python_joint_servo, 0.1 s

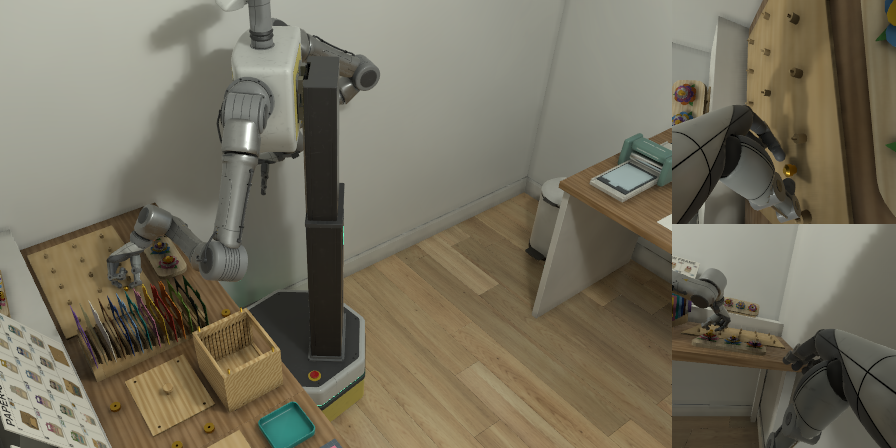R joints -55 37 -25 134 106 -6 -76, 162 -140 58, 32 54 -78, 87 16 47, 104, tips 9 -10 133, 25 112 135, 6 113 135, -11 113 131. L joints 4 41 -50 110 -15 -80 39, 465 336 13, -3 57 -82, -98 14 14, 13, tips 16 -30 122, 18 -72 124, 7 -47 80, -11 -43 71. Torso joints 869. Base. Camera -226 1709 1349, 3 -79 -62, -100 -4 0
right.servo_j([-0.958, 0.640, -0.441, 2.337, 1.841, -0.100, -1.329])
right.gripper.move(0.104)
right.move_thumb(0.009, -0.010, 0.133)
right.move_index(0.025, 0.112, 0.135)
right.move_middle(0.006, 0.113, 0.135)
right.move_ring(-0.011, 0.113, 0.131)
left.servo_j([0.077, 0.711, -0.880, 1.914, -0.254, -1.397, 0.675])
left.gripper.move(0.013)
left.move_thumb(0.016, -0.030, 0.122)
left.move_index(0.018, -0.072, 0.124)
left.move_middle(0.007, -0.047, 0.080)
left.move_ring(-0.011, -0.043, 0.071)
torso.move(0.869)
base.move(0.000, 0.000, 0.000)

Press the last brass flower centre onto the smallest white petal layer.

right.move_middle(0.007, 0.113, 0.135)
left.servo_j([0.080, 0.720, -0.870, 1.950, -0.241, -1.425, 0.659])
